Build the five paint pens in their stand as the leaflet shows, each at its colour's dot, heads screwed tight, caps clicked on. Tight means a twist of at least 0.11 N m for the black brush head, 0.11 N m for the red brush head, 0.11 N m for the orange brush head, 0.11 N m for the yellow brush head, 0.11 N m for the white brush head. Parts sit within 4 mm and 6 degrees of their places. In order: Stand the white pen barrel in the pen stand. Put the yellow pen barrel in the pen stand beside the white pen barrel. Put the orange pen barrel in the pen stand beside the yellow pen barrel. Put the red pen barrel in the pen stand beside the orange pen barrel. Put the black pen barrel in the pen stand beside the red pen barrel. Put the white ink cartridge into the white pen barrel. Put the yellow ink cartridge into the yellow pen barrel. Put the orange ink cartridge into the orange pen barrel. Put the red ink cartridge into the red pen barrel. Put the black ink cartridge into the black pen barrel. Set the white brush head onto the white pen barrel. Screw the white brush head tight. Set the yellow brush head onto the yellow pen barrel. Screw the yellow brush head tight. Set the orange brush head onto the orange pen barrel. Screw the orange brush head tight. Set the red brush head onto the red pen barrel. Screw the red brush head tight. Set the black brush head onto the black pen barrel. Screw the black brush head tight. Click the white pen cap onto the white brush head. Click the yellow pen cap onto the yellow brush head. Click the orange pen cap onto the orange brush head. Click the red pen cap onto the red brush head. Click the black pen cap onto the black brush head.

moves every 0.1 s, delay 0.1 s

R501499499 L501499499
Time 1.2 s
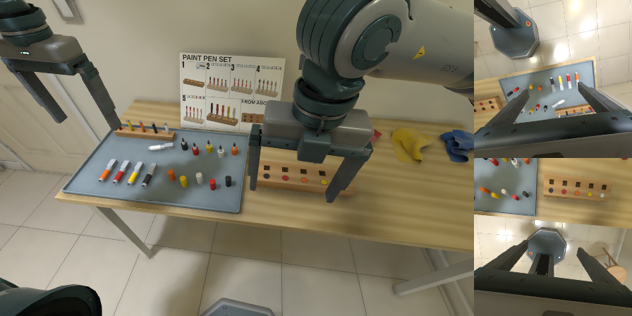C548 R529581303500600500598500482128e609535320 L420573342500600499402500518128e364492280

R501498499 L501497498
R501494499e500496500 L501493498e501494502
R501488498e500490500 L501487498e501488502
R501481498e500482500 L501480499e501481502
R500474498e500477500 L501474499e501476502
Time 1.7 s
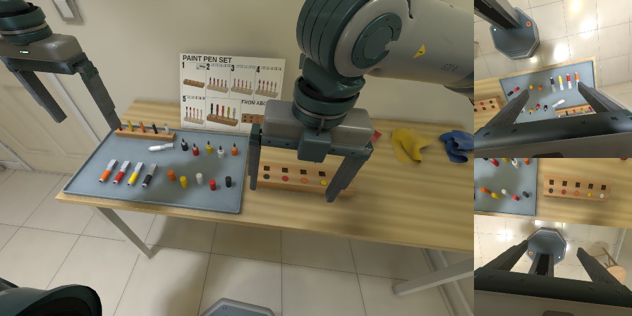C548 R529581303500600500598500482128e609534320 L420572342500600499402500518128e364491280

R500468499e500472500 L501468499e502472501
R500467499e500471500 L501467498e502471501
R501469499e500472500 L501468498e502471501
R501471498e501473500 L501470499e501472502
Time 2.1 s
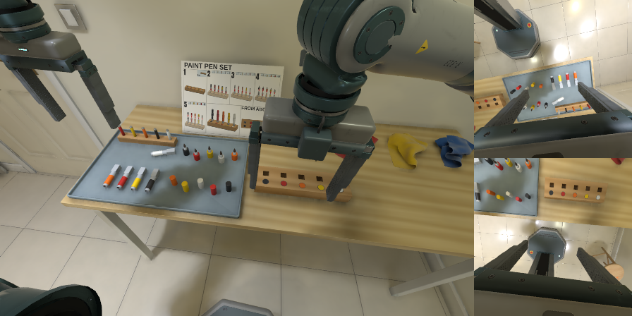C548 R529579304500600500598500482128e609534320 L420571342500600499402500518128e364492279

R501471498e501474500 L500471499e501471502
R501471499e501473500 L500471499e501471502
R501472499e501474500 L501472499e501471502
R501472499e501474500 L501471498e501472502
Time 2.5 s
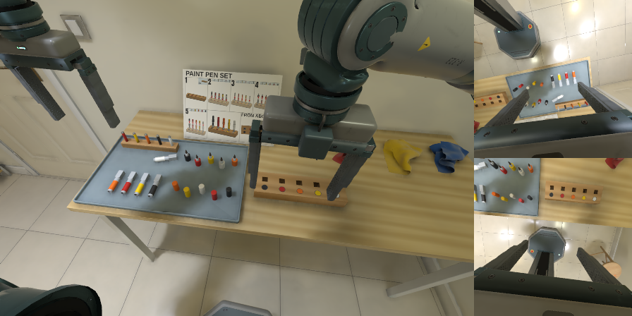C548 R529579303500600500598500482128e609533320 L420571342500600499402500518128e364490279

R501472498e500474500 L501472498e501472503
R501471498e500474500 L501471498e501471502
R501471498e500473500 L501470499e501471502
R501471499e500473500 L501470499e501471502
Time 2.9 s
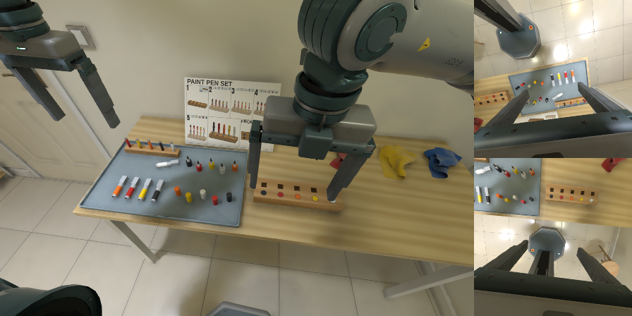C548 R529579303500600500598500482128e609534320 L420571342500600499402500518128e364492279

R501471499e501473500 L501471499e501471502
R501471499e501473500 L501471498e501471502
R501471498e500473500 L501471498e501471502
R501471498e500473500 L501470498e501471502
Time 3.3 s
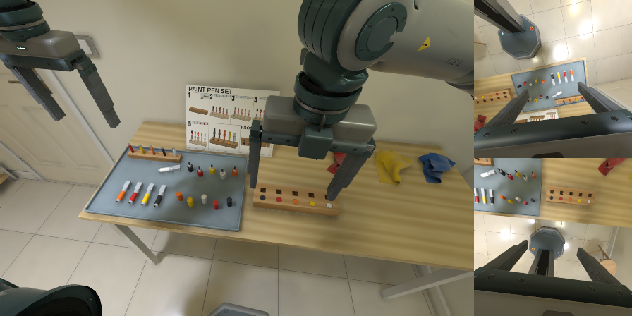C548 R529579303500600500598500482128e609533319 L420571342500600499402500518128e364490279

R501471498e500473500 L501470498e501471502
R501472498e500474500 L501471498e501472503
R501476499e501477501 L501475499e500473504
R501481499e501482501 L501481499e500478504
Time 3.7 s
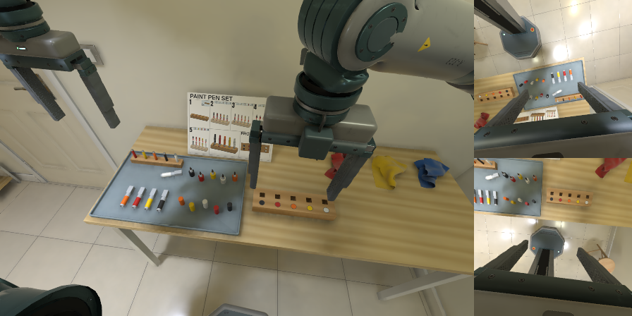C548 R529579303500600500598500482128e609533320 L420571342500600499402500518128e364491279

L501488499e501485504
hold
hold
hold
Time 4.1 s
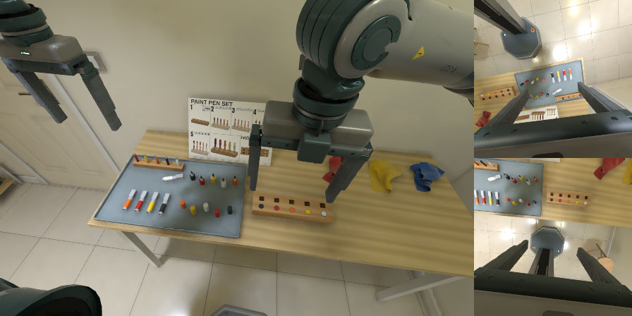C548 R529581303500600500598500482128e609535320 L420573342500600499402500518128e364492280

hold
B500502493
B500505479
B500509461
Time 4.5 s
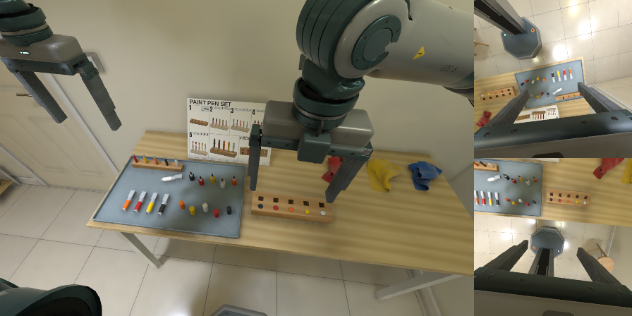C548 R529581304500600500598500482128e609535320 L420572342500600499402500518128e364492280

R501499499 L501499499 B500513448
B500515440
B500515439
B500513445
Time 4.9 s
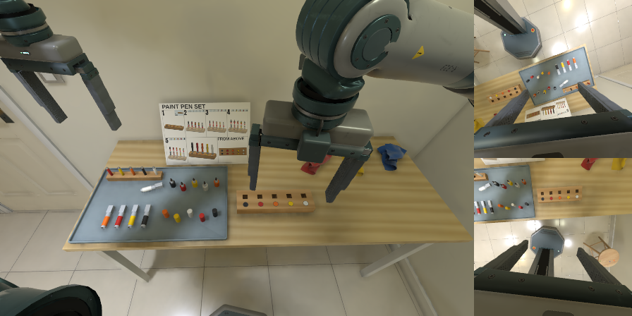C548 R529581303500600500598500482128e609535320 L420573342500600499402500518128e364492279

B500510458
B500506475
hold
hold
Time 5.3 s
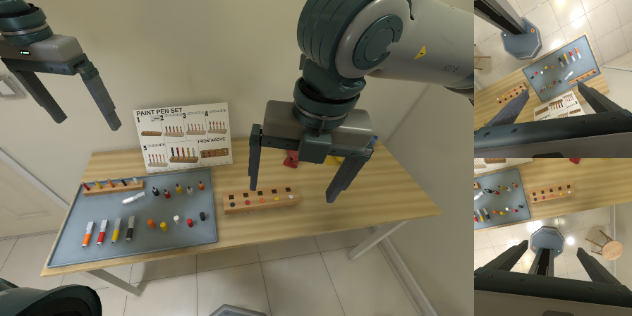C548 R529581303500600500598500482128e609535319 L420572342500600499402500518128e364492279

hold
hold
hold
hold
L500500499500499499500
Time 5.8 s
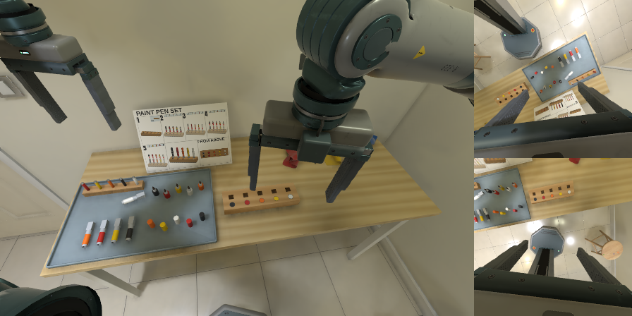C548 R529581303500600500598500482128e609535320 L420573342500600499402500518128e364492279

L498502501500495498500
L495505505500490495500
L491510510500483491500
L487516516500477487500e484524496
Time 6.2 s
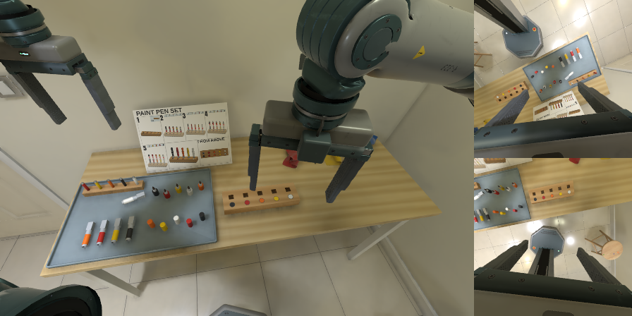C548 R529581303500600500598500482128e609535320 L419574344505600499401505509128e361495279

L481523521499470484500e480531494
L476530524497464482500e477538493
L472538527496459480500e474547491
L468547529494455478500e474555492
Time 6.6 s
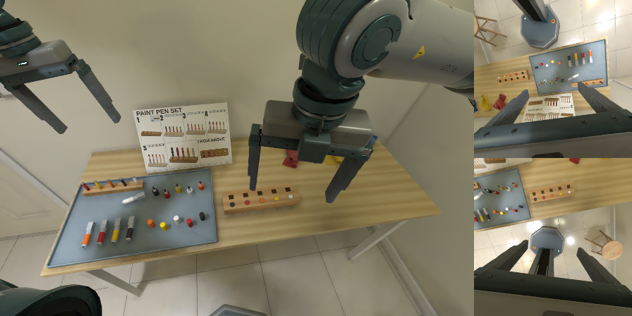C548 R529581303500600500598500482128e609535320 L413581350521598501405521479128e354507276

L465556530492452477500e475561492
L463566529490449477500
L463575527487449478500
L465583523485449478500e485572495
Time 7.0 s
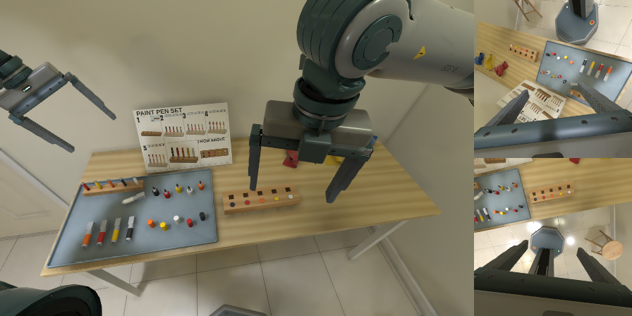C548 R529581303500600500598500482128e610535320 L402600360543590510437538432128e346527273

L468590518483451479500e489575495
L473594512483453481500e493573497
L479595507482457483500
L485593502482461485500
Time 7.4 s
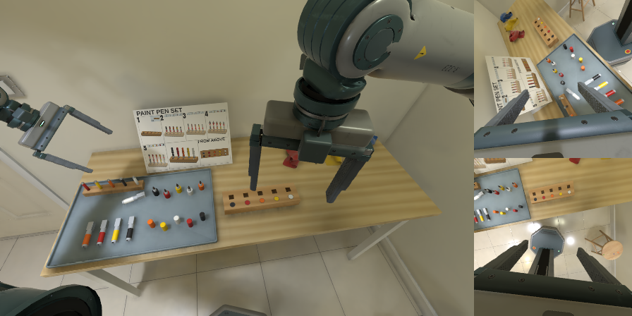C548 R530581303500600500598500482128e610535319 L392628366555581521490531405128e344549272

L490588499483465487500e505563502
L494580496485470490500e507553502
L498569494487475492500e508544503
L501556493489480494500e507535503
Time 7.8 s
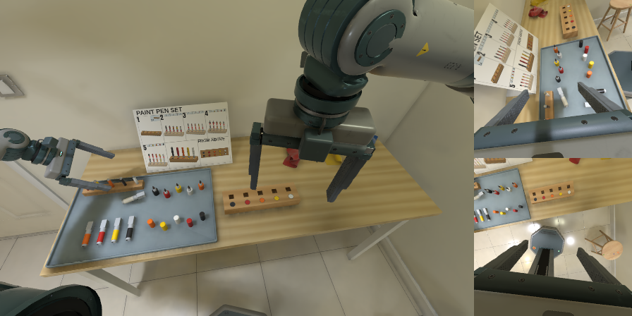C548 R530581303500600500598500482128e610535319 L388656367558576527530511405128e345568272

L502541494492486496500
L502525496495491498500
L501512497
L501504498499498500500
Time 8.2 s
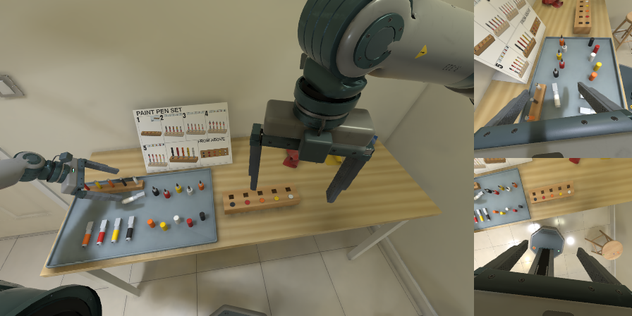C548 R530581303500600500598500482128e610535319 L388669365558576530545501411128e346574272

hold
hold
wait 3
L502497498
hold
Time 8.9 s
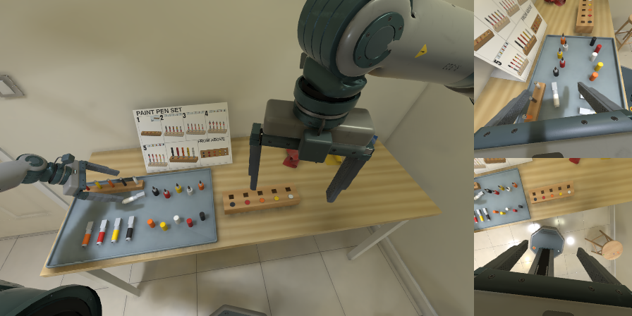C548 R530581303500600500598500482128e610535320 L388670365557576530546500411128e346574272

hold
L501498498
hold
hold
R511500501500503500500e514492492 L502507498500500500460
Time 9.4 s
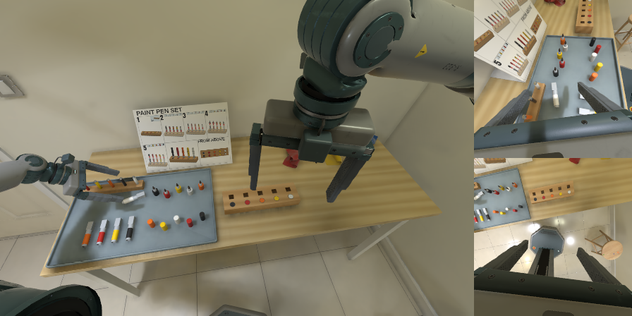C548 R530581303500600500598500482128e610535320 L388669365557576530546500411128e346573272

R523500504500506500500e529484482 L503518498500500500460
R540499506500510500500e549477468 L503533498500500500460
R553499506500513500500e560482459 L501542499500500500460
R563499504500515500500 L501543499500500500460
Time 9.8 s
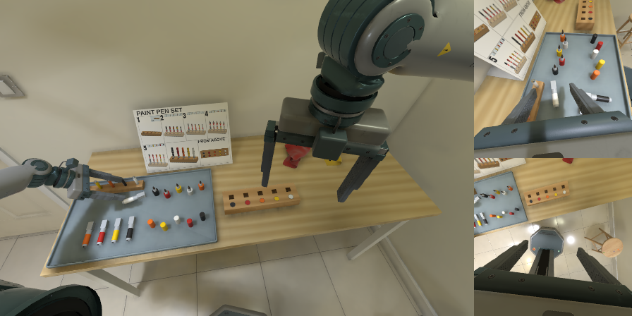C548 R542581306500600500596500471128e623530312 L389680365558576529545500411046e349581273

R566500501500516500500 L501536498500500500486
R565499498500516500500 L500524498
R559498496500515500500 L500512498
R549498494500512500500e540506457
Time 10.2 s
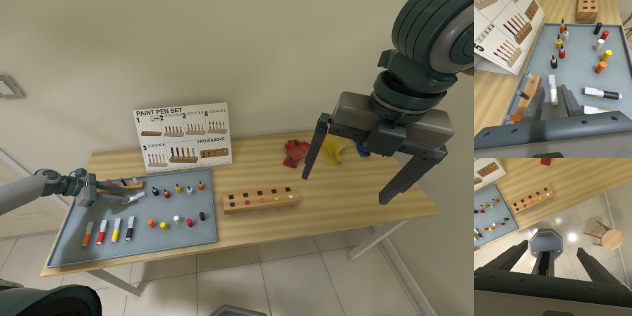C548 R559581306500600500590500457128e642532296 L388688365558576529545500411042e352590274

R538499494500509499500
R525499495500506499500
hold
hold
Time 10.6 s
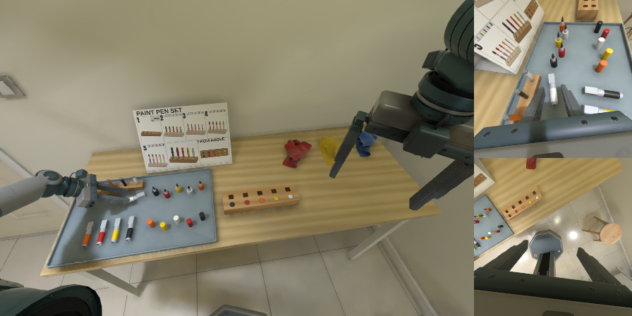C548 R569581305500600500587500450128e649533287 L388688365558576529545500411042e352590274

hold
hold
hold
hold
hold
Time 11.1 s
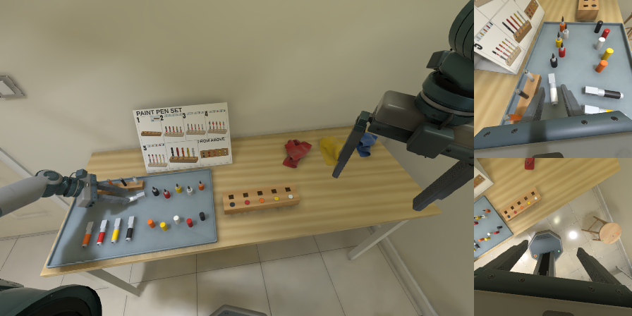C548 R569581305500600499586500450128e650533287 L388688365558576529545500411042e352590274

R501499498
R502499497
hold
hold
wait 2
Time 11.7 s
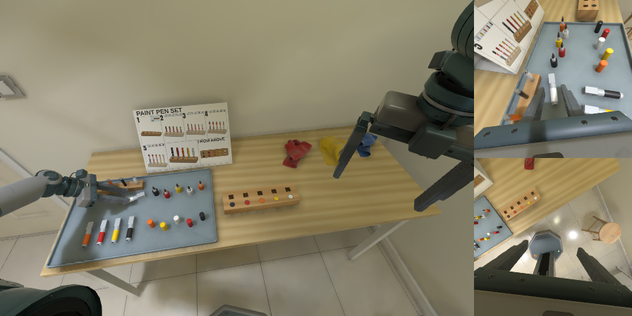C548 R569581305500600499586500450128e650533286 L388688365558576529545500411042e352590274

L500506499
L500514498
L500520498
L500520499
L500515499
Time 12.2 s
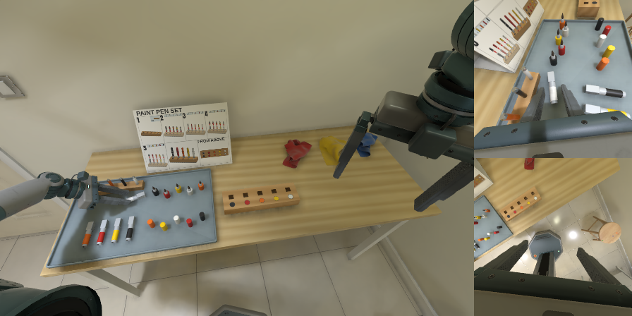C548 R569581305500600499586500450128e650533286 L388693365558576529545500411042e354595274

hold
hold
hold
hold
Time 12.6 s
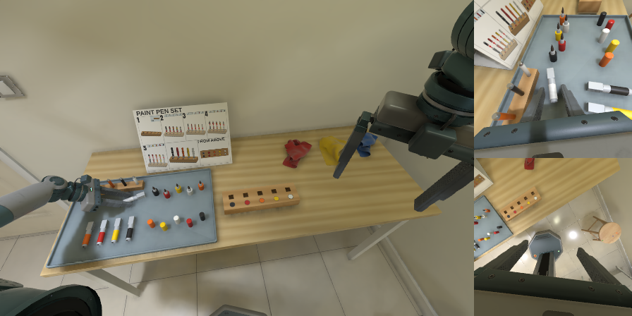C548 R569581305500600499586500450128e650533286 L388696365558576529545500411042e355596275

L501499499500500501460
L501499499500500501460
L501498499500500500472
hold
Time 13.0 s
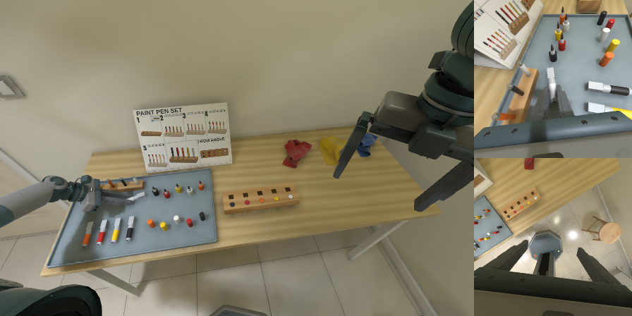C548 R569581305500600499586500450128e650533286 L388696365557576529545500411019e355596275

L500499499
hold
hold
hold
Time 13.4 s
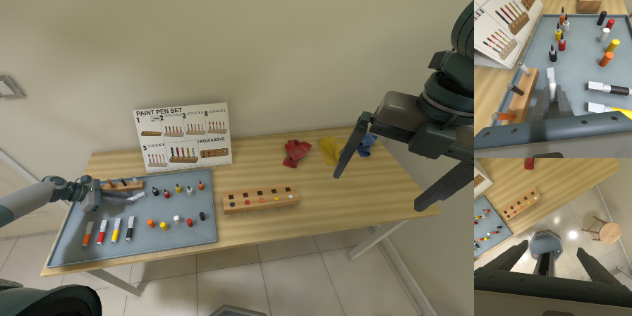C548 R569581305500600499586500450128e650533286 L388696365558576529545500411018e355597275

L501485499501500501500
L502471500503501502500
L507452501508505506500
L518439502513509509500
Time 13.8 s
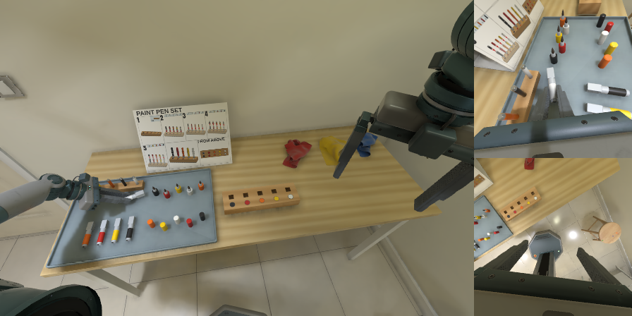C548 R569581305500600499586499450128e650533286 L388689365556577531544504410018e352590273

L535437502517513513500
L550444502518514514500
L559459501517514514500
L560471501515513512500e499485509
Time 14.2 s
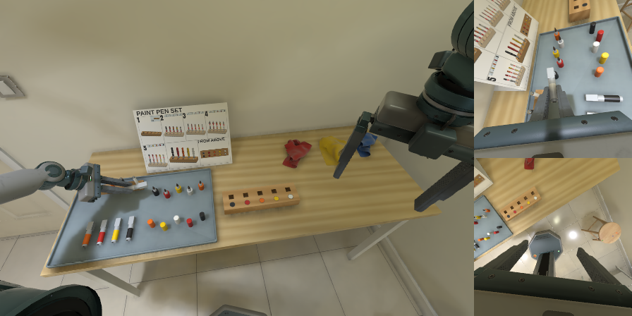C548 R569581305500600499586500450128e650533286 L403671366548579538527528408018e346574272

L559480502514512511500
L558489502514512511500
L558495502514511512500
L562498503514512513500e517547509
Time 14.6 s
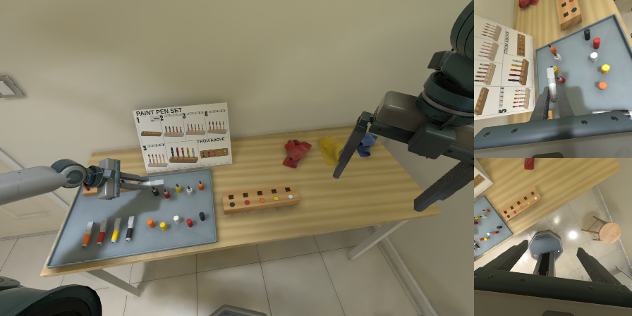C548 R569581305500600499586499450128e650533286 L422668367543579544510544411018e347576275

L568497504515513516500e524558512
L575496505516513518500e534568518
L579493506517514520500
L581492507517514521500
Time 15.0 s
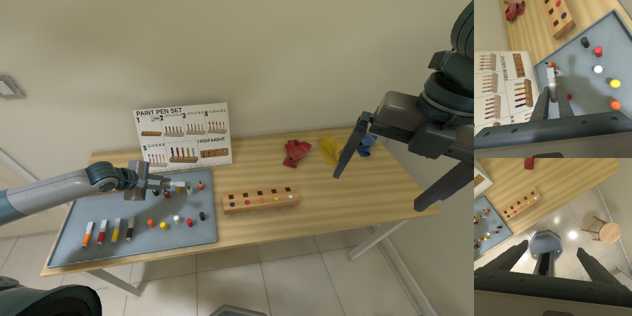C548 R569581305500600499586499450128e650532286 L445668369535579550486558419018e356595280

L581493506516514521500
L581495504515514522500e568561539
L581497503514514522500e574554542
L581497502513515523500e579546544
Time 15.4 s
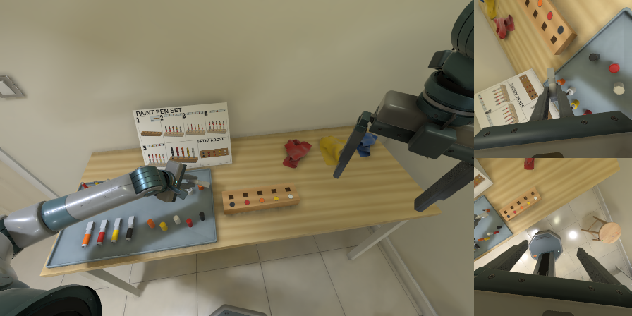C548 R569581305500600499586500450128e649532286 L471667370524578558460563433018e375616291

L581496501512515523500e583539544
L581495501511515524500e587531544
L582495502510514524500e592523543
L583494502510514524500e595515542
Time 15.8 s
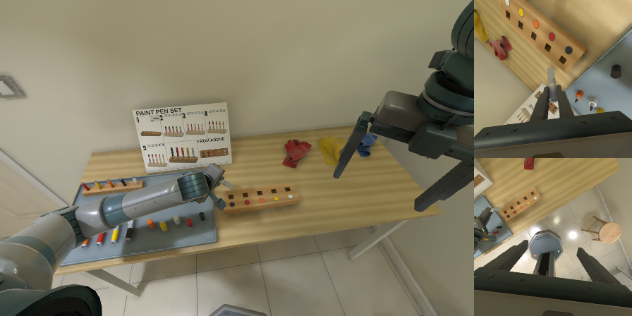C548 R569581305500600499586500450128e649532286 L493667371516576563437557447018e402627305

L583494503509514525500e597507539
L582494502509514525500e598500535
L581494502508514526500e599493531
L581495501507513526500e599487525
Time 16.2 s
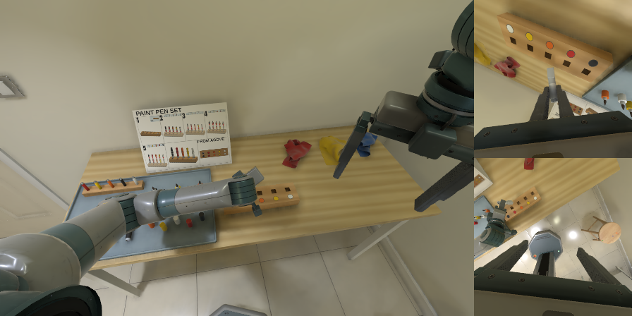C548 R569581304500600499586500450128e649532286 L519666373505572569416541463018e432628317

L581496500506513526500e600482519
L579498500505513526500e599479512
L576501501504512525500e595477504
L566504502503511522500e585478498
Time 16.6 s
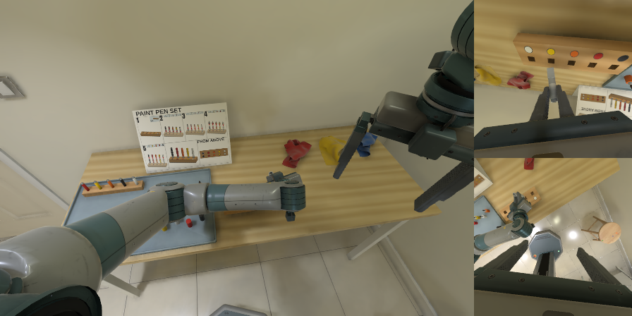C548 R569581304500600499586500450128e649532286 L545666373494568573404516477018e464623322

L549510501502508517500
L531513500501506512500
L515510499
L506505499
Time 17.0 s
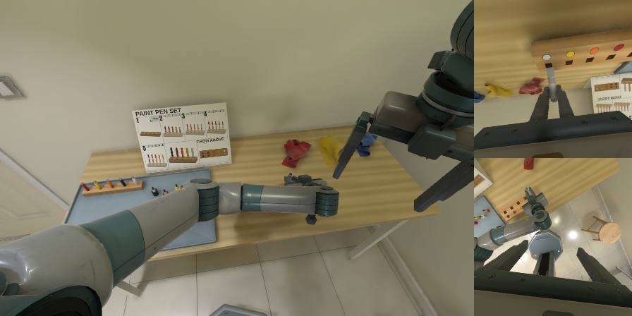C548 R569581304500600499586500450128e648532287 L557669374488565575401500485018e480619320

hold
L500500499
hold
hold
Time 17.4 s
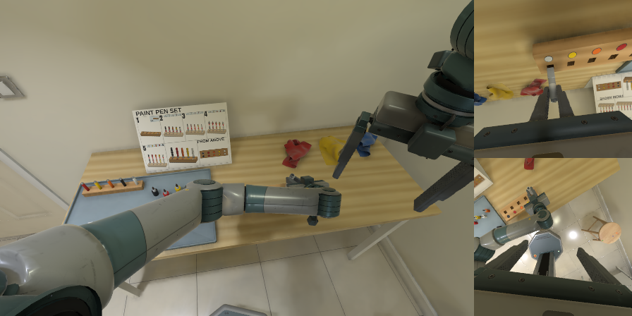C548 R569581304500600499586500450128e648532286 L558670374488565575401499485018e481619319

hold
hold
L497500499
hold
L497500499
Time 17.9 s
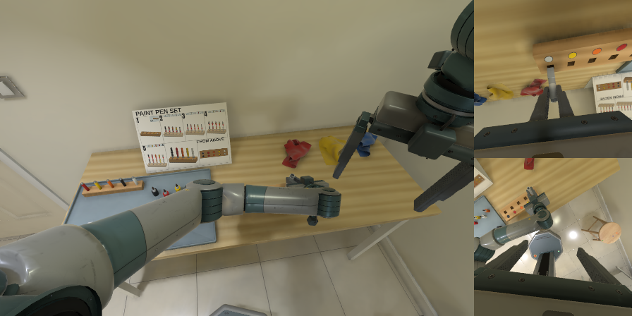C548 R569581304500600499586500450128e648532286 L558670374488565575401499485018e481619319

hold
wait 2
L499500499501500500500
L498501499
L499505499
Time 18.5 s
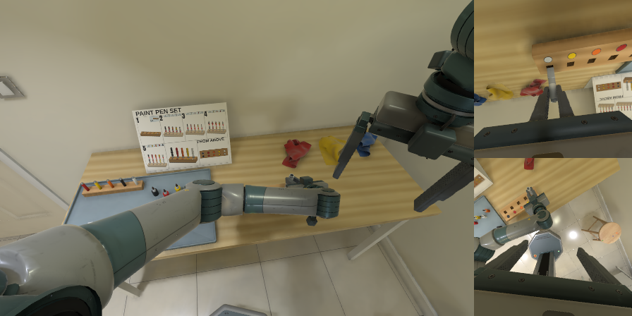C548 R569581304500600499586500450128e648532286 L558671374488565575401499485018e481619319

L499508499501500500500
L499513500
L499516500
L499519500
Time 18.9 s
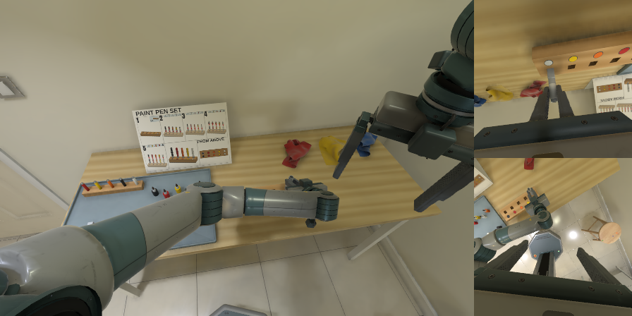C548 R569581304500600499586500450128e648532286 L558675374488564576401499485018e481621318

L498518499
L498513499
hold
hold
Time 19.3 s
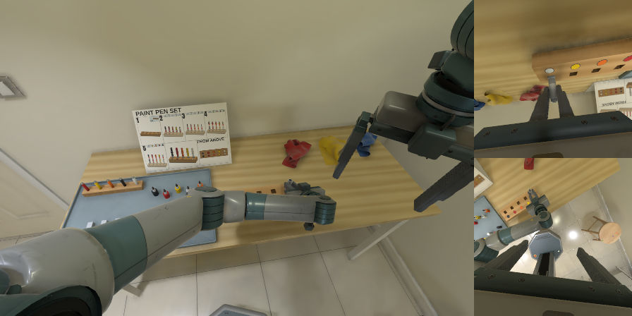C548 R569581305500600500586500450128e648532287 L558679374488564576401500485018e482622316

hold
hold
L498501499500500500523
hold
hold
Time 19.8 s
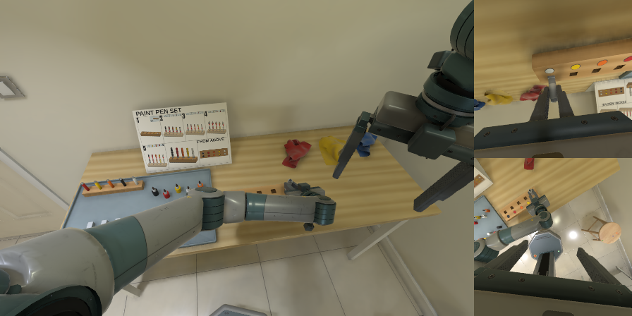C548 R569581305500600500586500450128e649532287 L558680374488564576401500485039e482622316

hold
hold
hold
hold
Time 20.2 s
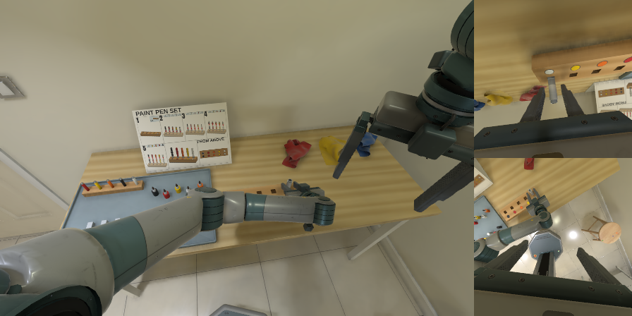C548 R569581304500600500586500450128e648532286 L558680374488564576401500485041e482622316

L499486500e500493507
L499471500499501501500e498488513
L497452501498506507500e496479522
L494441501497511513500e494471529
L487432503496516519500e488463535
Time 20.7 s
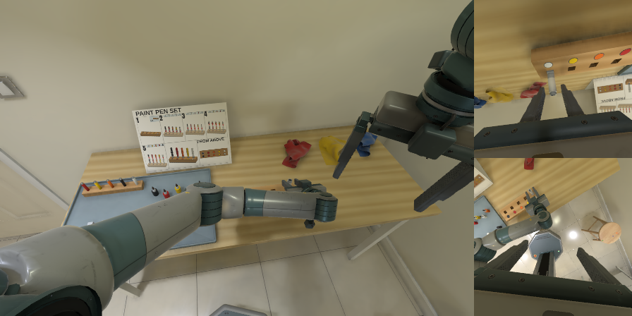C548 R569581304500600499586500450128e648532286 L557670374489564576401496489041e480617321

L477430505495519523500e481459539
L462436510494521525500e467458541
L447446515494521525500e453459540
L433464520494521525500e439463536
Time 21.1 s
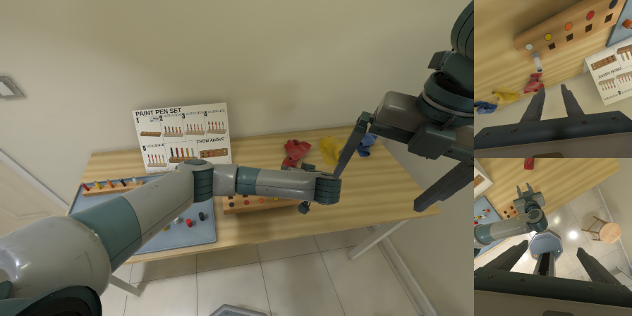C548 R569581304500600499586500450128e648532286 L548648377489566575406469513041e470605334

L424481523495521524500e429467530
L420496525495521524500e424471523
L419506525495521524500e423474516
L417513522494521524500e422474510
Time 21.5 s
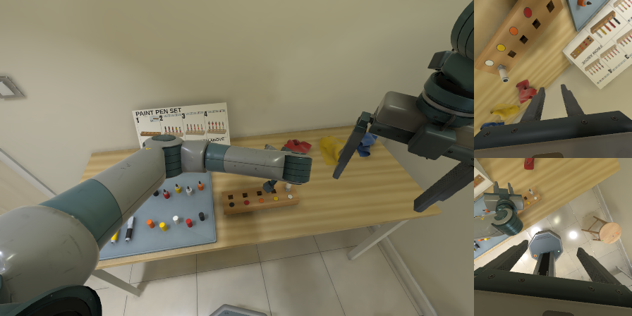C548 R569581304500600499586500450128e649532286 L527644384489567574420450533041e447595342

L415516517494521524500e422475504
L415518514494522524500e423474499
L417519511494522524500e427474495
L419519509494523524500e431474491
